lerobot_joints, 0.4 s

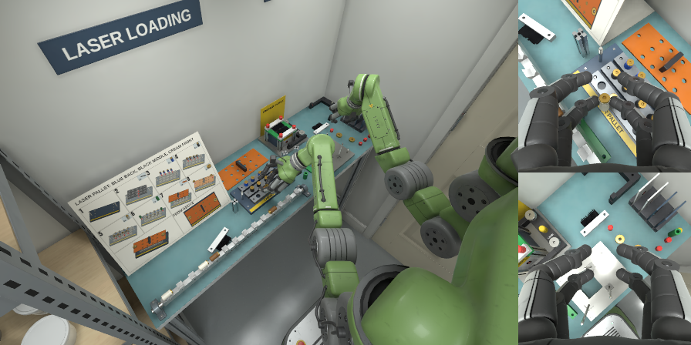R joints 19 -3 86 40 132 115 -112, 594 -424 166, 39 -31 -87, -62 -78 0, 30, tips 19 -23 146, 18 23 147, -18 23 147, -18 -23 147. L joints -40 13 61 31 93 127 -52, 579 -9 84, 41 50 -76, 80 -60 4, 30, tips 18 23 147, 18 -23 147, -18 -14 148, -18 14 148. Torso joints 684. Base. Camera 151 381 874, 48 -40 -78, -64 -77 0
{"right_j1.pos": 19.4, "right_j2.pos": -3.3, "right_j3.pos": 85.6, "right_j4.pos": 40.3, "right_j5.pos": 132.1, "right_j6.pos": 115.1, "right_j7.pos": -112.2, "right_grip.pos": 24, "right_thumb_x.pos": 18.6, "right_thumb_y.pos": -23.0, "right_thumb_z.pos": 146.2, "right_index_x.pos": 18.4, "right_index_y.pos": 22.9, "right_index_z.pos": 146.6, "right_middle_x.pos": -18.4, "right_middle_y.pos": 23.4, "right_middle_z.pos": 146.9, "right_ring_x.pos": -18.4, "right_ring_y.pos": -23.2, "right_ring_z.pos": 146.9, "left_j1.pos": -40.2, "left_j2.pos": 13.1, "left_j3.pos": 60.9, "left_j4.pos": 31.3, "left_j5.pos": 92.8, "left_j6.pos": 127.5, "left_j7.pos": -51.5, "left_grip.pos": 24, "left_thumb_x.pos": 18.4, "left_thumb_y.pos": 22.9, "left_thumb_z.pos": 146.8, "left_index_x.pos": 18.4, "left_index_y.pos": -23.1, "left_index_z.pos": 146.8, "left_middle_x.pos": -18.4, "left_middle_y.pos": -13.6, "left_middle_z.pos": 147.7, "left_ring_x.pos": -18.4, "left_ring_y.pos": 14.1, "left_ring_z.pos": 147.6, "t1.pos": 683.9, "forward.pos": 0.0, "left.pos": 0.0, "turn_left.pos": 0.0}

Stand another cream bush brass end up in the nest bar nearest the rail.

{"right_j1.pos": 19.3, "right_j2.pos": -3.3, "right_j3.pos": 85.6, "right_j4.pos": 40.3, "right_j5.pos": 132.0, "right_j6.pos": 115.1, "right_j7.pos": -112.2, "right_grip.pos": 24, "right_thumb_x.pos": 18.6, "right_thumb_y.pos": -23.5, "right_thumb_z.pos": 146.3, "right_index_x.pos": 18.4, "right_index_y.pos": 22.6, "right_index_z.pos": 146.6, "right_middle_x.pos": -18.4, "right_middle_y.pos": 23.5, "right_middle_z.pos": 146.9, "right_ring_x.pos": -18.4, "right_ring_y.pos": -22.5, "right_ring_z.pos": 146.9, "left_j1.pos": -48.0, "left_j2.pos": 23.0, "left_j3.pos": 45.1, "left_j4.pos": 25.6, "left_j5.pos": 83.1, "left_j6.pos": 115.7, "left_j7.pos": -39.9, "left_grip.pos": 24, "left_thumb_x.pos": 18.4, "left_thumb_y.pos": 23.2, "left_thumb_z.pos": 146.8, "left_index_x.pos": 18.4, "left_index_y.pos": -23.8, "left_index_z.pos": 146.8, "left_middle_x.pos": -18.4, "left_middle_y.pos": -7.6, "left_middle_z.pos": 145.7, "left_ring_x.pos": -18.4, "left_ring_y.pos": 7.7, "left_ring_z.pos": 145.5, "t1.pos": 684.0, "forward.pos": -0.1, "left.pos": 0.1, "turn_left.pos": 0.0}
